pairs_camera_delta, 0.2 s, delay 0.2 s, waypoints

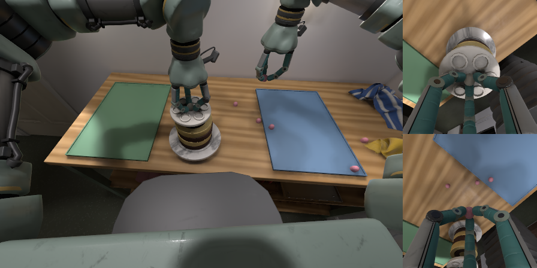R 216 -197 495, 0 58 81, 5 81 -58, 14, tips 0 -16 145, 13 6 146, -13 7 146. L -33 -84 434, 0 58 81, 95 25 -17, 15, tips 0 15 146, 14 -9 146, -12 -8 145. Base. Camera 511, 0 -58 -81

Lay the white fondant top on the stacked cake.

R: position x=+0 y=+0 z=+0 grip=-14 thumb thumb_x=+0 thumb_y=+13 thumb_z=-6 index index_x=-12 index_y=-9 index_z=-7 middle middle_x=+14 middle_y=-11 middle_z=-9 | L: position x=+7 y=+10 z=+16 rotation rx=+0.0 ry=+0.3 rz=-0.2 grip=-15 thumb thumb_x=+0 thumb_y=-15 thumb_z=-8 index index_x=-18 index_y=+11 index_z=-11 middle middle_x=+18 middle_y=+10 middle_z=-11 | base forward=+0 left=+0 turn_left=+0.1
